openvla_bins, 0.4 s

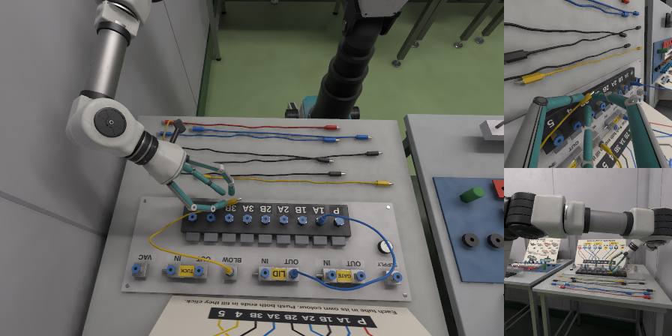R -63 63 628, 62 46 64, 50 39 -77, 19, tips 0 -16 200, 13 8 200, -14 8 199. Base. Camera 654, -1 -43 -90

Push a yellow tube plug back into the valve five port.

129 130 135 124 106 114 57 128 120 128 135 132 128 121 132 128 128 128 128
